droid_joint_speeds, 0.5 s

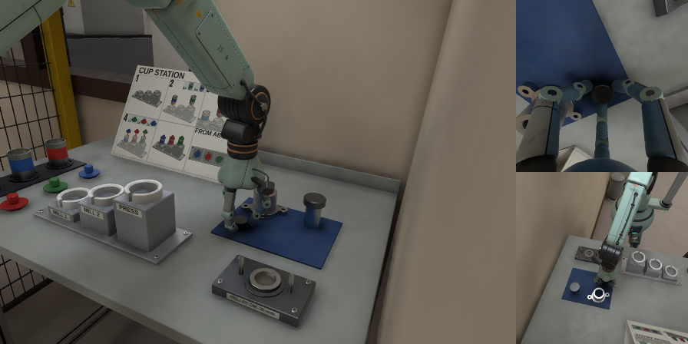R joints 15 39 90 3 43 -133, 519 -145 873, 0 0 -100, -44 90 0, 35, tips 0 -25 146, 22 13 147, -22 13 146. Torso joints 275. Camera -54 -390 1259, 86 32 -40, 36 -93 5

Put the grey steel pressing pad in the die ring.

[0.00, 0.00, 0.00, 0.00, 0.00, 0.00, 0.89, 0.000, 0.015, -0.004, -0.016, -0.010, -0.006, 0.014, -0.008, -0.005, 0.000]
